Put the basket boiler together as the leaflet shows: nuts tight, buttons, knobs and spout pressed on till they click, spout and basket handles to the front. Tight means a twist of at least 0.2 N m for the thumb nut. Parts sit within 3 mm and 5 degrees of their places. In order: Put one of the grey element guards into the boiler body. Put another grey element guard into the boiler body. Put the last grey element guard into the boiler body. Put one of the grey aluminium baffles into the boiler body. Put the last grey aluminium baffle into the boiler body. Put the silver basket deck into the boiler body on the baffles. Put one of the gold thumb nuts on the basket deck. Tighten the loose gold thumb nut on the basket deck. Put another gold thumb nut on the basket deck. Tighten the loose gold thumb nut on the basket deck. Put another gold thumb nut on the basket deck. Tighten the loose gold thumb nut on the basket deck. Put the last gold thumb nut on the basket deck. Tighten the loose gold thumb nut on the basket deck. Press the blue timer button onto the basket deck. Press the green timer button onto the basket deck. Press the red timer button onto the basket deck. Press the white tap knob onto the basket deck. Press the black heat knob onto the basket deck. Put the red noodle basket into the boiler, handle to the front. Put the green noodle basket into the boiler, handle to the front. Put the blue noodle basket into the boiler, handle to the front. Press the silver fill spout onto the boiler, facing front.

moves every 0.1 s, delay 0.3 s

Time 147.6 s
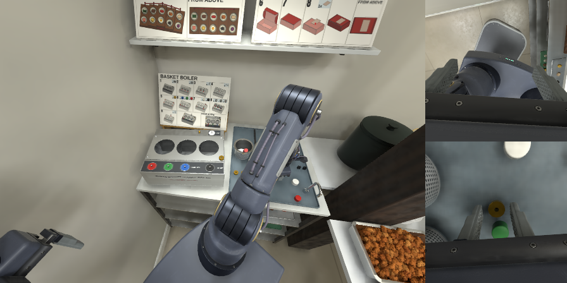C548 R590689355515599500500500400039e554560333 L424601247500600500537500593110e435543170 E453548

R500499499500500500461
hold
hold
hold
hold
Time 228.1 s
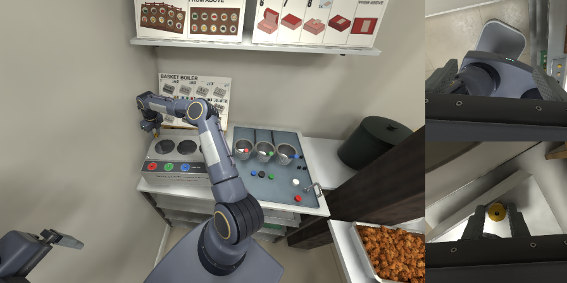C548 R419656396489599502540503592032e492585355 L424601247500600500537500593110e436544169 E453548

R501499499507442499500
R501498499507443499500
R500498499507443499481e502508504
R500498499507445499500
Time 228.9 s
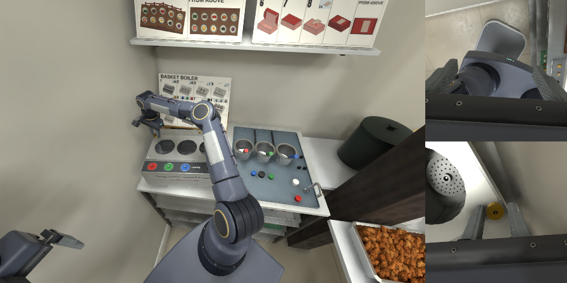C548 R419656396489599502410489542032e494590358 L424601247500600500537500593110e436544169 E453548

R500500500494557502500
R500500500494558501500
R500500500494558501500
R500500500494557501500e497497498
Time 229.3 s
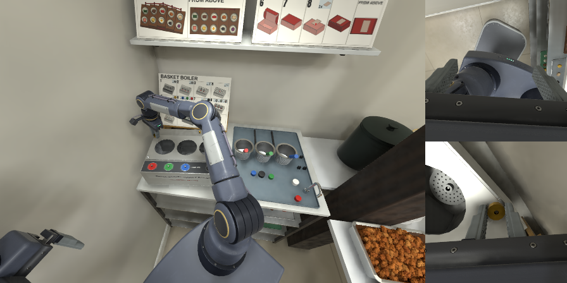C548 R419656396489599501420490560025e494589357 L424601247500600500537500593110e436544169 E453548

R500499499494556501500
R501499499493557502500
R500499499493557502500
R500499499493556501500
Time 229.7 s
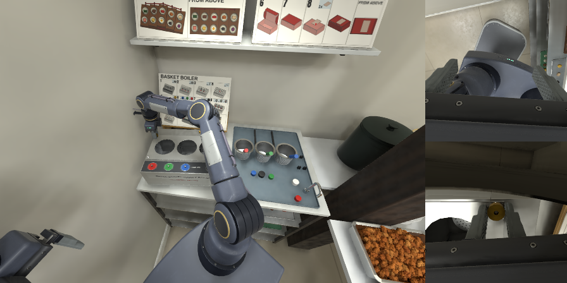C548 R419656396489599502502498600024e493587356 L424601247500600500537500593110e436544169 E453548

R501499499500498500500
hold
hold
hold
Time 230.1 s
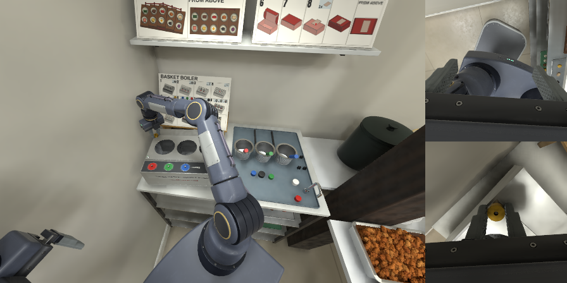C548 R419656397489599502569506572025e491584354 L424601247500600500537500593110e436543169 E453548

hold
R501499499498523500500
R502499499495546501500
R501499499493556502500e497497498
R501499499493557502514
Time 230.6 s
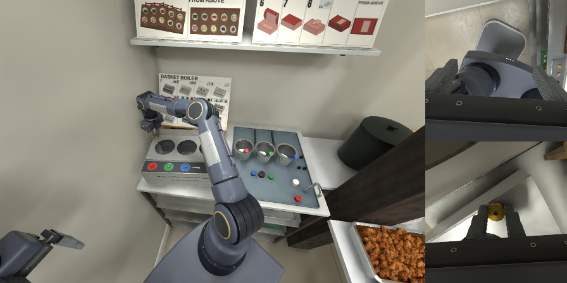C548 R419656396488599502549504587024e492584354 L424601247500600500537500593110e436544169 E453548

R500499499493557502509
R501499499502480500500
R501499499505455499500
hold
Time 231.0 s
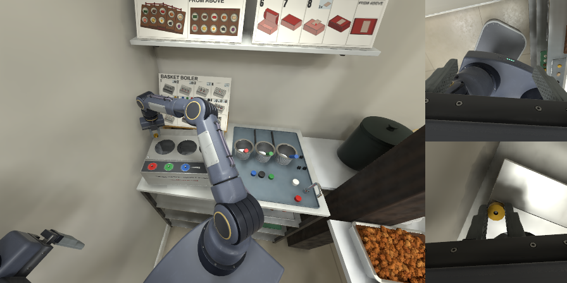C548 R420657396489599502594509533024e490582353 L424601247500600500537500593110e436544169 E453548

hold
hold
R500499499500500500467
hold
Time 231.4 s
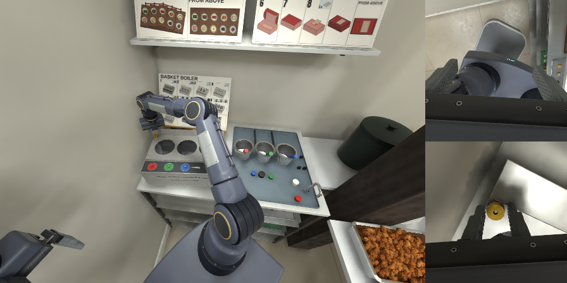C548 R420657396489599503586508550033e491582353 L424601247500600500537500593110e436544169 E453548

hold
hold
hold
hold
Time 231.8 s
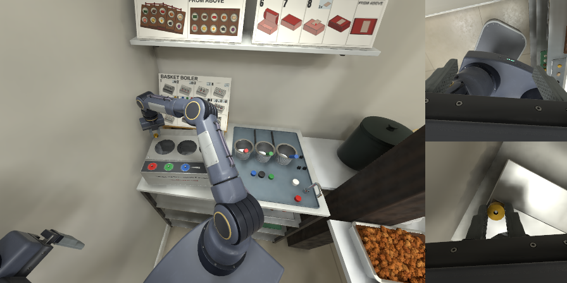C548 R419657396489599502586508550024e490583353 L424601247500600500537500593110e436544169 E453548

R501499500500505501500
R501499500499510501500
R501499500498512501500
R501499500498512501500
R501499499499512501500
R501499499499512501500
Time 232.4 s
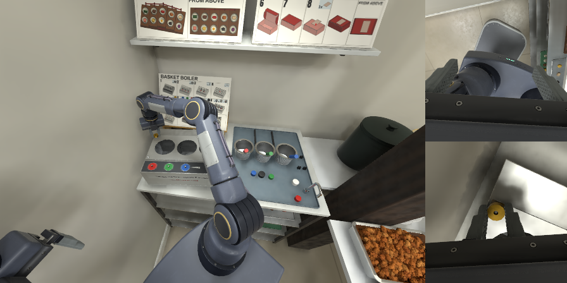C548 R420657397489599503590509543024e490582353 L424601247500600500537500593110e436544169 E453548

R501499499500499500500
hold
hold
hold
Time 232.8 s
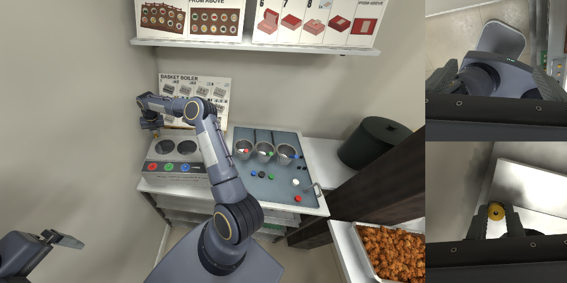C548 R420657397489599503595510529024e490582353 L424601247500600500537500593110e436544169 E453548

hold
R501499499500500501515
R501499499500500501513
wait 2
R500499499500500500500
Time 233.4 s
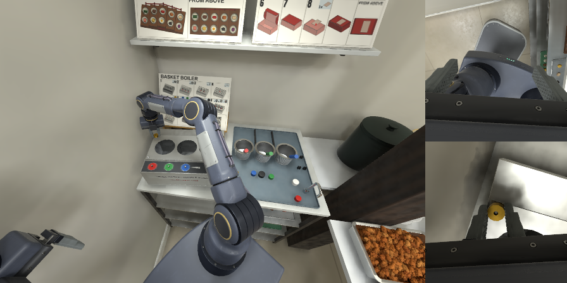C548 R420657397489599503594509534024e490582353 L424601247500600500537500593110e436544169 E453548

hold
hold
hold
hold
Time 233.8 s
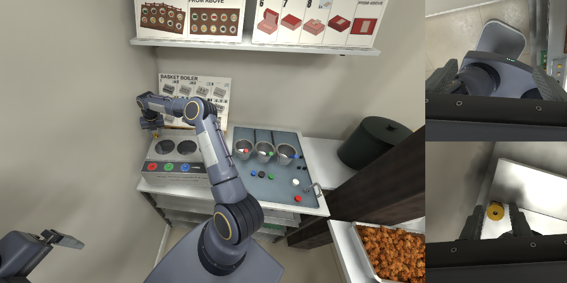C548 R420657397489599503594510533037e490582353 L424601247500600500537500593110e436544169 E453548

hold
R502484499500497500500
R506470497500494499500
R517464494499488499500
R530471490498484498506
R544478485498483498500
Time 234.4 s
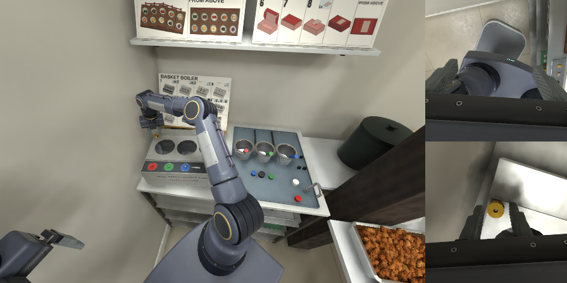C548 R420652396489599502593509536037e490581352 L424601247500600500537500593110e436544169 E453548

R551487480499485498500
R553495478499487498500e546475490
R551500478499488498497e542480489
R552503479499487498500
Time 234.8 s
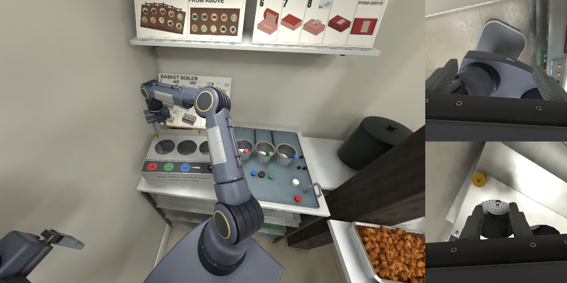C548 R434642392492600498583508555042e501572350 L424601247500600500537500593110e436544169 E453548

R554504478499486497500
R554504479499487497507
R554504482499487498500
R555502483499486498500
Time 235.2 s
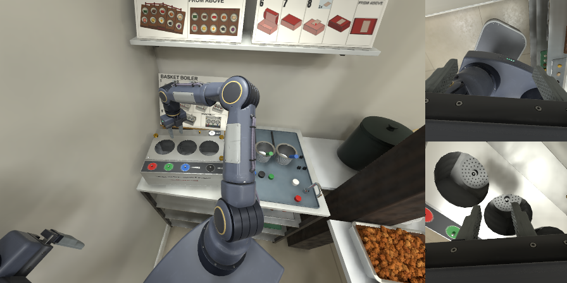C548 R456642384495600497571506570043e519561345 L424601247500600500537500593110e436543169 E453548

R554500482499486497500
R555499481500486497500
R555500481500487498500
R556502481500487498500
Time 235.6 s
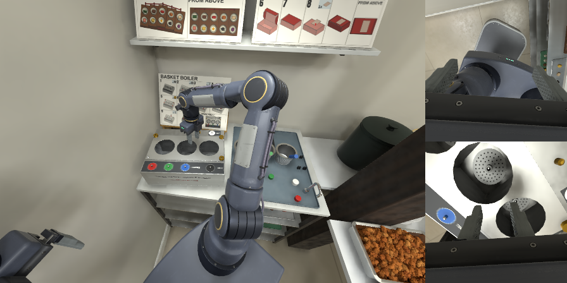C548 R479644377499600495556505583040e533553335 L424601247500600500537500593110e436543169 E453548

R555504480500487497500
R554508479500486497500
R552512480500486497500
R548521481500485497500
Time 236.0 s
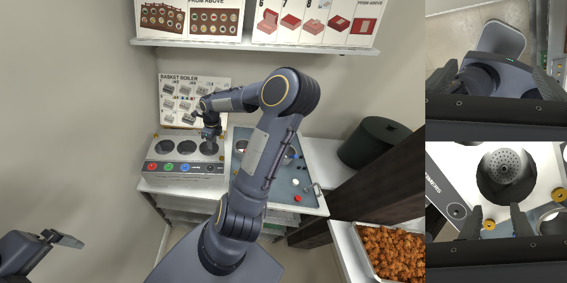C548 R499644371502600496541503591040e540545321 L424601247500600500537500593110e436543170 E453548

R542530483501483497500
R530540489501482498500
R519547495501484498500e515517529
R511548499501491498500
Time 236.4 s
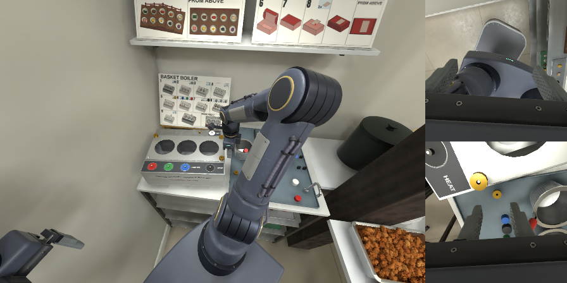C548 R523652362508600497518501598040e541541310 L424601247500600500537500593110e436543170 E453548

R507547499
R503537499
R503527498500500500500
R502514498
